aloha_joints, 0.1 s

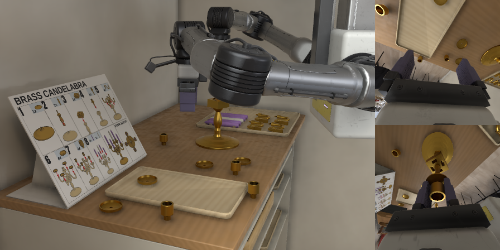R joints 121 59 -100 127 112 -94 134, 383 -252 1132, 0 0 -100, -92 -39 0, 29. L joints 98 37 -83 111 100 -98 75, 466 130 1092, 0 0 -100, 0 -100 0, 94. Torso joints 305. Base. Camera 403 1200 1321, 6 -96 -26, -100 -6 1
[1.715, 0.639, -1.454, 1.934, 1.752, -1.718, 1.315, 1.00, 2.111, 1.029, -1.745, 2.213, 1.963, -1.642, 2.342, 0.31, 0.305, 0.000, 0.000, 0.000]

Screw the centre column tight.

[1.715, 0.639, -1.454, 1.934, 1.752, -1.718, 1.315, 1.00, 2.112, 1.029, -1.746, 2.213, 1.963, -1.641, 2.350, 0.47, 0.305, 0.000, 0.000, 0.000]
